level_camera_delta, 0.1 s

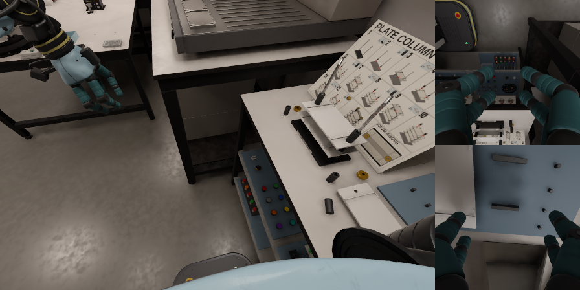R 648 384 175, -2 100 0, -94 -2 -33, 105, tips 18 -60 131, 19 60 131, -19 60 131, -19 -61 131. L -278 304 372, 25 97 6, -22 0 98, 32, tips 18 24 131, 19 -24 131, -19 -24 131, -19 24 131. Base. Camera 495, 0 80 60, 100 0 0

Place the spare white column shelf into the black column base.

R561520498500511498501t500500500i500500500m500501500r500500500 L500500500500500500500i500500500m500500500r500501500 B500500500
